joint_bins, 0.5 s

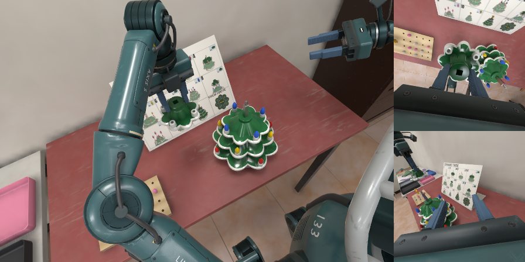R joints 113 82 -90 111 -46 40 -32, 484 -246 1111, 59 76 -26, 79 -61 0, 56. L joints 133 24 -107 62 -56 109 40, 497 176 1132, 0 0 -100, 4 -100 0, 42. Torso joints 259. Base. Camera 128 231 1518, 56 -13 -82, -43 -89 -15

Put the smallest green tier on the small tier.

128 128 128 128 128 128 128 129 135 100 130 125 146 124 147 74 128 128 128 128
